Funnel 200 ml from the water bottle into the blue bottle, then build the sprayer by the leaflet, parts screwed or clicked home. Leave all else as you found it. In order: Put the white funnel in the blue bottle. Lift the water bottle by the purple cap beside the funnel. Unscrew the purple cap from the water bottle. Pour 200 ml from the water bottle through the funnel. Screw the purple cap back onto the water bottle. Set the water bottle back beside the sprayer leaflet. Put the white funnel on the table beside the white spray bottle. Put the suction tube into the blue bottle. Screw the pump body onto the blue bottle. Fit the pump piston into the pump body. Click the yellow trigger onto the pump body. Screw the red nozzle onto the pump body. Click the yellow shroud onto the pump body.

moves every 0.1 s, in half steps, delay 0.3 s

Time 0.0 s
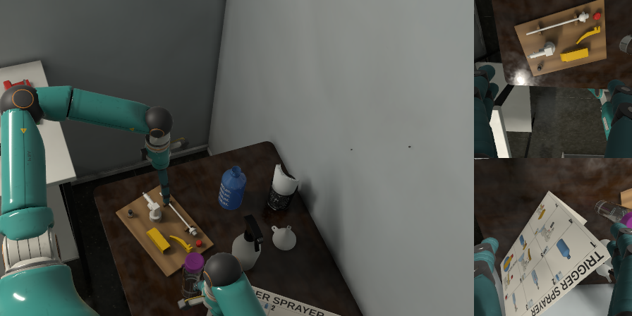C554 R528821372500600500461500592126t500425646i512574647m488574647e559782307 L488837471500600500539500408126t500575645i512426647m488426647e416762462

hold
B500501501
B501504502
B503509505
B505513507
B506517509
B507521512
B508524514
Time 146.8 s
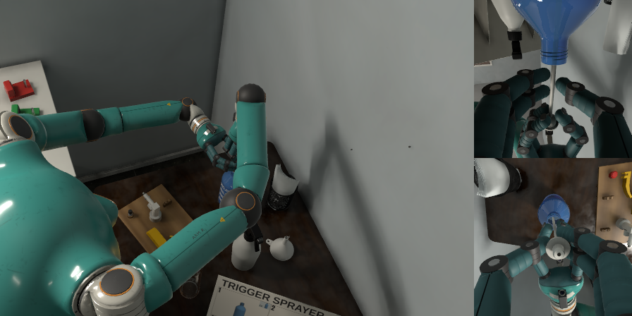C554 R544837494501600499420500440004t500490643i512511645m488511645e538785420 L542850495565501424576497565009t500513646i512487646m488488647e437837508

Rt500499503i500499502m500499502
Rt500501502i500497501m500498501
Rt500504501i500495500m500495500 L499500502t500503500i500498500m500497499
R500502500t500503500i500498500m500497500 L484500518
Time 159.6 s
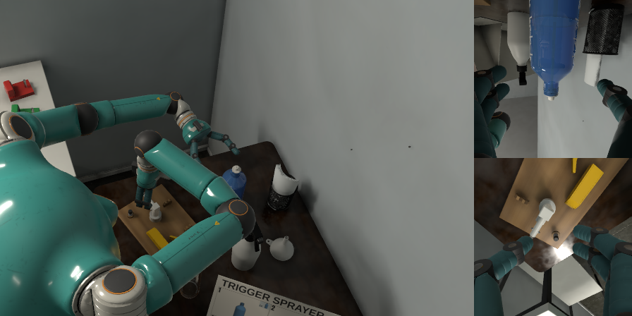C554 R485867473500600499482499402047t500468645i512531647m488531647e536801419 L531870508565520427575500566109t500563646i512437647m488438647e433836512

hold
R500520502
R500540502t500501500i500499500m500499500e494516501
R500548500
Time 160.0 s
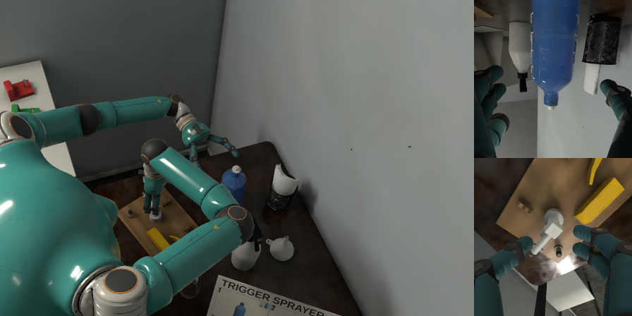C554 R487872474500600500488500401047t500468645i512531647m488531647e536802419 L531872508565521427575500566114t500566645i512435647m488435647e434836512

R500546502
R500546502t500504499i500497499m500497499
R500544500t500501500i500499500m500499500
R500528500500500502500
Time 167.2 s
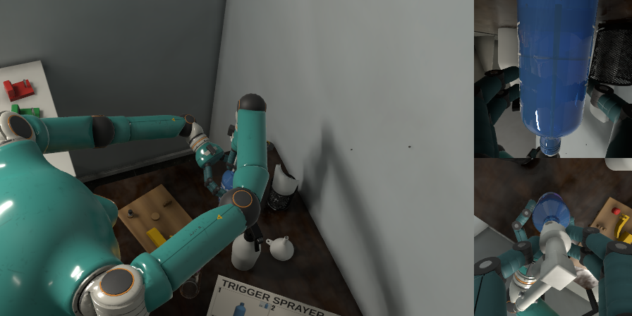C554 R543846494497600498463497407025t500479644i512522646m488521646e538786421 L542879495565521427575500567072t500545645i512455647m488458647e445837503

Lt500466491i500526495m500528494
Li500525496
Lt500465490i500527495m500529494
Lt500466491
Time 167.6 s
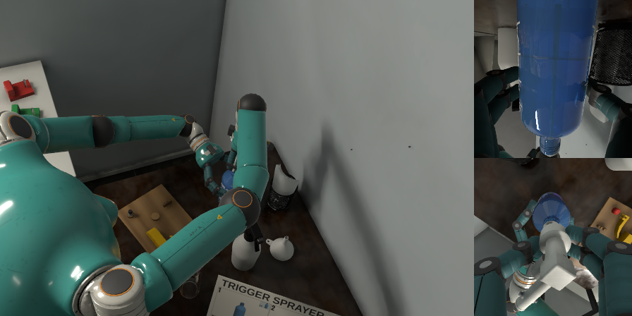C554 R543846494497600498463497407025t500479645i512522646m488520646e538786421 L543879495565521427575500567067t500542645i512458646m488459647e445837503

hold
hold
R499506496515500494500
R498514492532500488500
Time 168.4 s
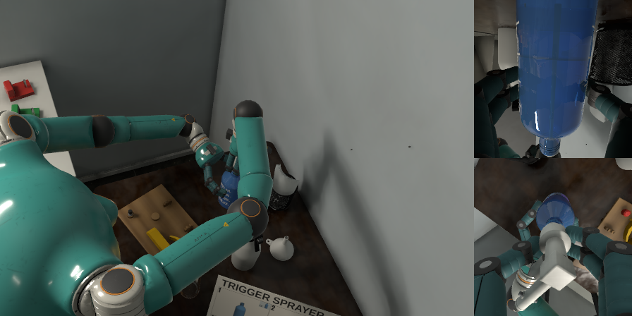C554 R543848493503599513464513408025t500479645i512522646m488520646e547789409 L542879495565521427574500567066t500541645i512458646m488459647e445837503

R500516500502500500500
R500510502
R501504506
R502500508
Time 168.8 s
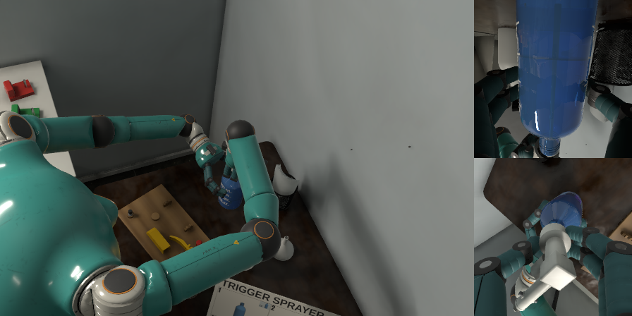C554 R543852493507597524464525410025t500479645i512522646m488520646e550791405 L543879495565521427575500567066t500541645i512458646m488459647e445837503

R502502508
R503502505494500501500
R503502505487500505500
R503502505483500506500
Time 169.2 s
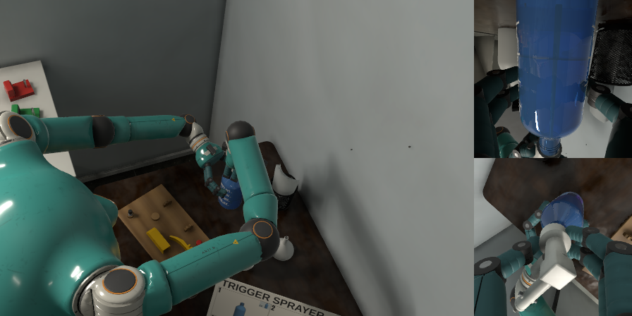C554 R543853494507597524464525410025t500479645i512522646m488520646e549792406 L543879495565521427574500567066t500541645i512458646m488459647e445837503

R503502505483500506500
R504502507483500506500
R503502505483500506500
R503502505484500504500
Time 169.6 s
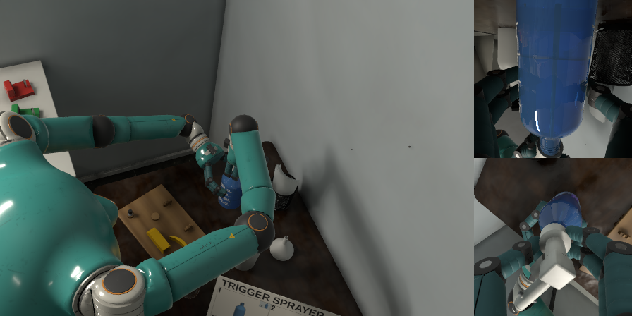C554 R543853495503599514463514408025t500479645i512522646m488520646e544791413 L543879495565521427574500567066t500541645i512458646m488459647e445837503

R503502505484500504500
R500504502491500504500
R500504498
R501504498
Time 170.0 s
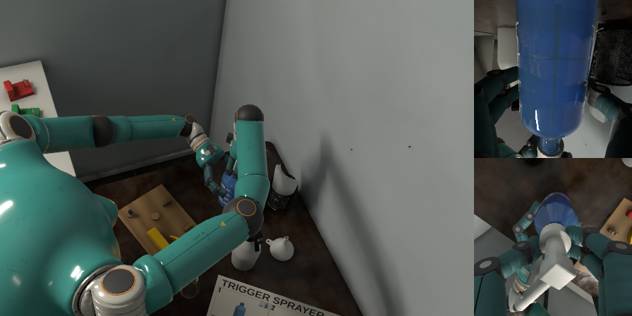C554 R543854495498600502463501407025t500479645i512522646m488521646e537791421 L543879495565521427574500567066t500541645i512458646m488459647e445837503

hold
hold
Rm500475489
hold
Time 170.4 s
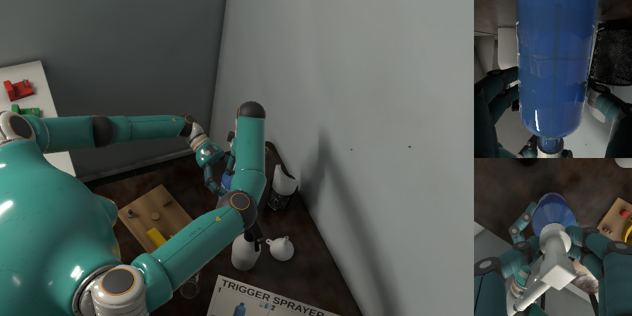C554 R543854495496600499463498407025t500479645i512522646m488520646e536791422 L543879495565521427574500567066t500541645i512458646m488459647e445837503

R498502499501500496500
R496502499503500493500
hold
R500500500501504498500
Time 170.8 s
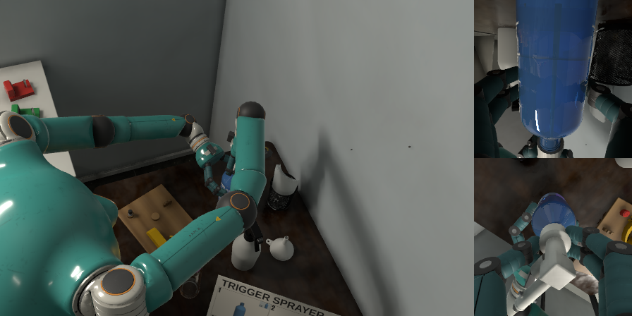C554 R543855495497600499463498407025t500479645i512522646m488520646e537791421 L543879495565521427574500567066t500541645i512458646m488459647e445837503

R500502500500532498500
R500504500500566500500
R500504500500584500500
R502502500500586500500
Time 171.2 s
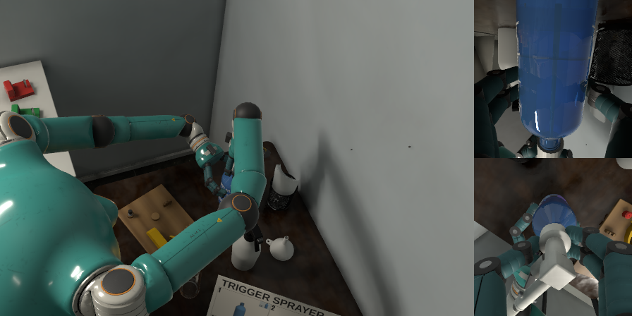C554 R543855495500600500459500409025t500479645i512522646m488520646e538791421 L542879495565521427575500567066t500541645i512458646m488459647e445837503

R500502500500586500500
R500502500500588500500
R501502498500588500500
R500504498500586500500
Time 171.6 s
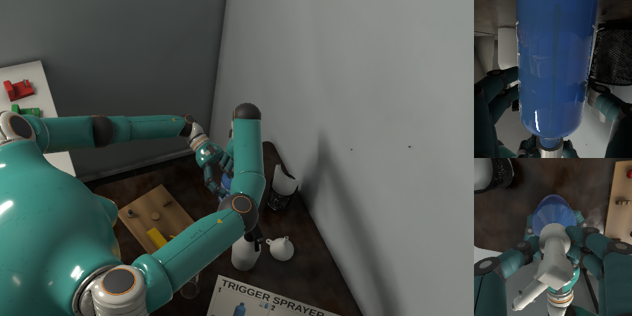C554 R543856495500600500414500449025t500479645i512521646m488520646e537793421 L542879495565521427575500567066t500541645i512458646m488459647e445837503

R500504500500586500500
R500502500500588500500
R500502500500588500500
R500502500500586498500
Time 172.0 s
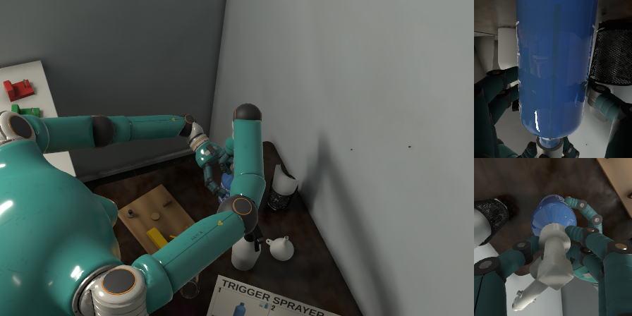C554 R543856495500600500401500513025t500479645i512521646m488520646e537794420 L542879495565521427575500567066t500541645i512458646m488459647e445837503

R498502500500586498500
R498502500500588500500
R500502500500588500500
R500502500500586500500
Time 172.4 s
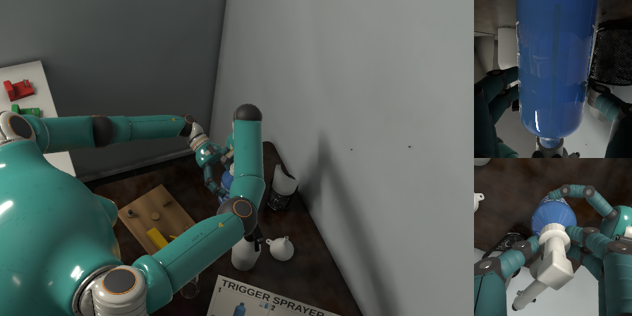C554 R543856494500600500430500571025t500479645i512521646m488520646e537795420 L542879495565521427575500567066t500541645i512458646m488459647e445837503

R498502500500586500500
R498502500500588500500
R500502500500588500500
R500502500500586500500
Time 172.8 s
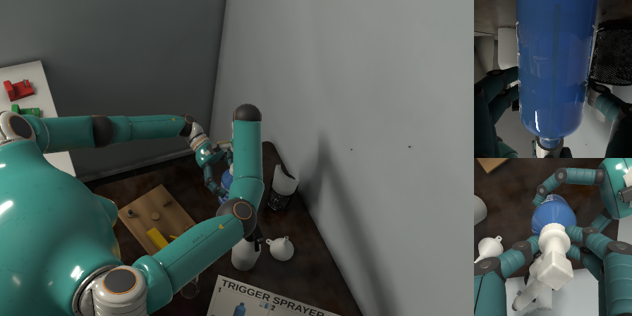C554 R543856494500600500488500599025t500479645i512521646m488520646e537797420 L542879495565521427575500567066t500541645i512458646m488459647e445837503

R500502500500586500500
R498502500500588500500
R500502502500588498500
R500502502500586500500
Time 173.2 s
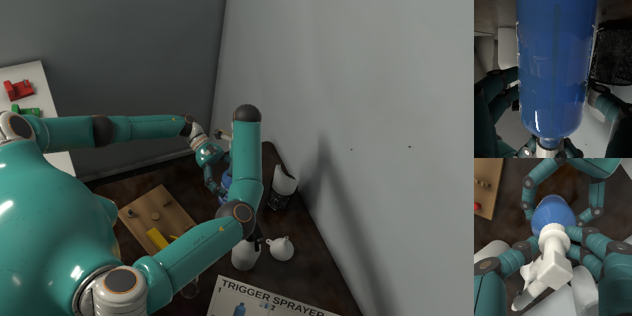C554 R543856494500600500552500586025t500479645i512521646m488520646e537799420 L542879495565521427575500567066t500541645i512458646m488459647e445837503

R500502502500586500500
R500502502500588500500
R500502502500588500500
R500502502500588500500
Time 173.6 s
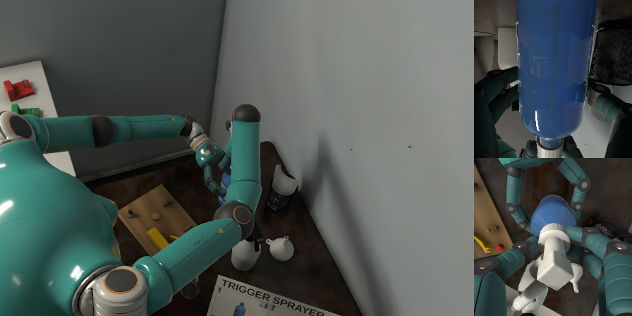C554 R543856494500600500593500536025t500479645i512521646m488520646e536801420 L542879495565521427575500567066t500541645i512458646m488459647e445837503

R500500502500588500500
R500502502500586498500
R500502500500586498500
R500502500500588500500
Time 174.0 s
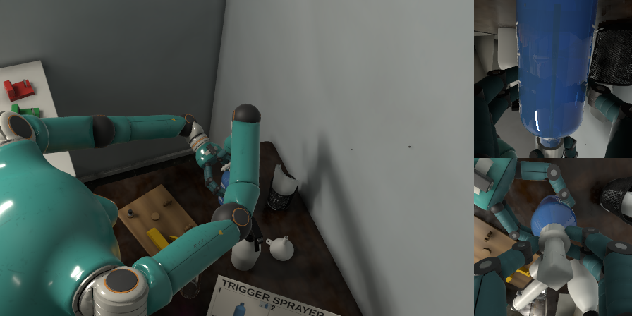C554 R543856495500600500595500470025t500479645i512521646m488520646e534803421 L543879495565521427575500567066t500541645i512458646m488459647e445837503

R502500501500570500500
R502500501500536500500
hold
hold
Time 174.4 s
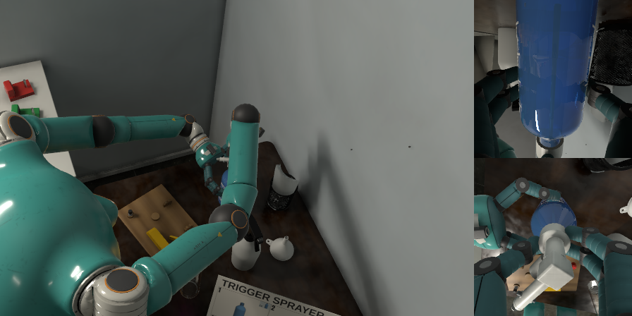C554 R542856495500600500558500419025t500479645i512521646m488520646e533805421 L542879495565521427575500567066t500541645i512458646m488459647e445837503

R500500500500500500500t500523490i500480492m500481492
Rt500509497i500492498m500492498
Rt500499500i500501500m500501500
Rt500498500i500502500m500502500
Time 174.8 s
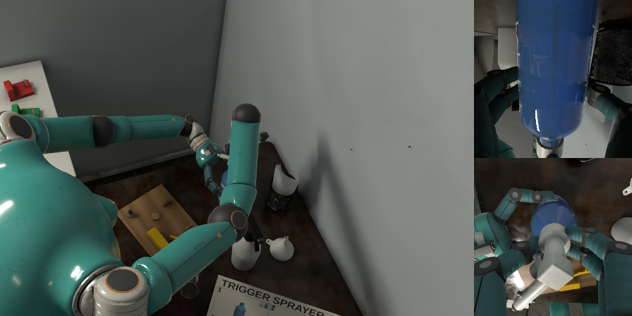C554 R543856495500600499550500414025t500479645i512521646m488520646e533805421 L543879495565521427575500567066t500541645i512458646m488459647e445837503

Rt500498500i500503500m500503500
Rt500497500i500504500m500504500
Rt500488500i500511500m500512500
Rt500487500i500512500m500514500
